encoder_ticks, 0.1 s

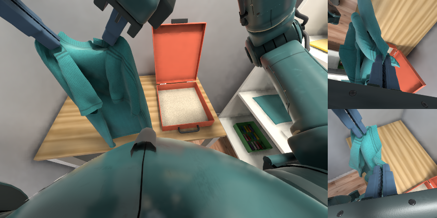R joints 93 16 -46 122 -99 94 26, 338 54 458, 39 63 -67, 92 -31 24, 5. L joints 131 52 -80 118 121 -97 -4, 338 160 457, 30 -19 -94, 94 24 25, 3. Torso joints 413. Base. Camera 103 -10 533, 60 -8 -80, -13 -99 0
3104,2230,1525,3437,920,3113,2342,5,3540,2643,1133,3391,3420,944,2004,3,413,0,0,2048

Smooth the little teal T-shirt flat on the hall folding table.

3095,2231,1518,3474,914,3113,2372,6,3536,2659,1138,3433,3426,957,2026,0,413,0,0,2048
